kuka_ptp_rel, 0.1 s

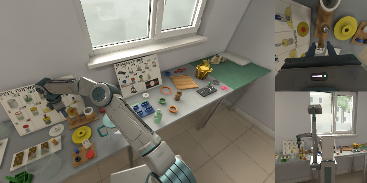R joints -24 67 52 51 -48 79 -56, 560 471 137, 0 0 -100, -88 -48 0, 38. Torso joints 500. Base. Head -14 42. Camera 5 130 742, 72 -18 -68, -24 -97 0

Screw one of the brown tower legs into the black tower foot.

PTP_REL {A1 0.08, A2 0.41, A3 -0.29, A4 0.44, A5 -0.12, A6 -0.79, A7 0.15}
